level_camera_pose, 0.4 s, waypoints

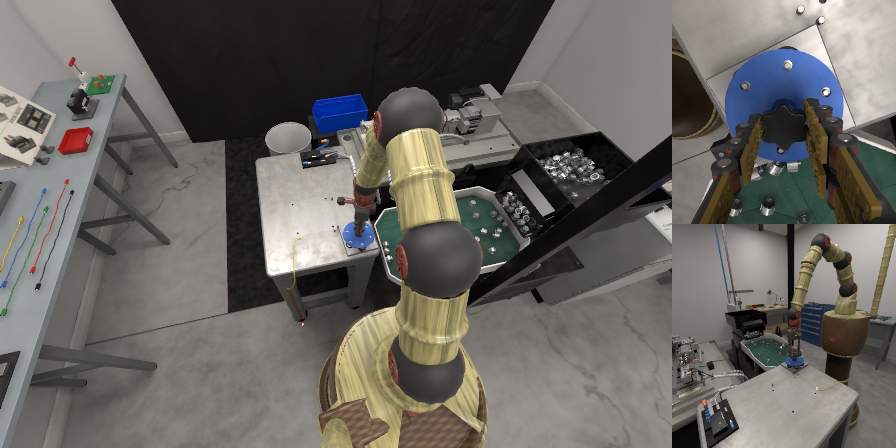R 97 945 568, 0 100 0, 13 0 99, 38. Base. Camera 1039, 0 85 53, 100 0 0
R524736392500600500513500599038 B500500500

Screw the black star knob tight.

R524736392500600500567500574054
